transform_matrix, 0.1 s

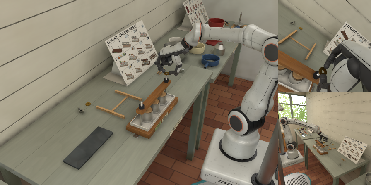R 489 -193 1024, 4 0 -100, 99 -12 4, 9, tips 24 44 155, 25 86 157, 9 64 89, -15 61 79, -31 60 72. Camera 95 1032 1772, 34 -75 -56, -91 -41 0
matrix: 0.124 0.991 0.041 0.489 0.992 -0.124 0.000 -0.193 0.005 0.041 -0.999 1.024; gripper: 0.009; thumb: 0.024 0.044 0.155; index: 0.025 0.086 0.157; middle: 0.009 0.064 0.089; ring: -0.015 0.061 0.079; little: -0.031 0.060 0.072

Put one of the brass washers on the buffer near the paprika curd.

matrix: 0.124 0.991 0.045 0.488 0.992 -0.124 0.002 -0.193 0.007 0.044 -0.999 1.018; gripper: 0.000; thumb: 0.025 0.052 0.151; index: 0.026 0.078 0.153; middle: 0.009 0.064 0.090; ring: -0.015 0.062 0.079; little: -0.030 0.060 0.072
